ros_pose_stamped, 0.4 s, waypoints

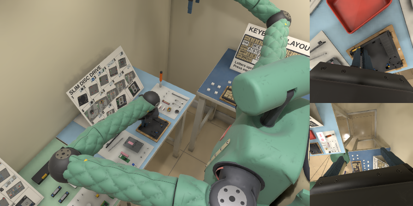R 543 -718 1226, 0 0 -100, 0 -100 0, 110. L 561 -146 829, 16 6 -98, -77 -61 -17, 8. Camera 174 535 1978, 27 -57 -78, -90 -44 0
right_pose: {position: {x: 0.5432, y: -0.7179, z: 1.2257}, orientation: {x: -1.000, y: 0.000, z: 0.001, w: 0.000}}
right_gripper: {position: 0.1100}
left_pose: {position: {x: 0.5607, y: -0.1461, z: 0.8286}, orientation: {x: -0.896, y: 0.435, z: -0.059, w: 0.064}}
left_gripper: {position: 0.0082}

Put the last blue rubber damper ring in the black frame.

right_pose: {position: {x: 0.5441, y: -0.7174, z: 1.2256}, orientation: {x: -1.000, y: 0.000, z: 0.001, w: 0.000}}
left_pose: {position: {x: 0.5610, y: -0.1458, z: 0.8281}, orientation: {x: -0.896, y: 0.435, z: -0.059, w: 0.064}}
left_gripper: {position: 0.0122}
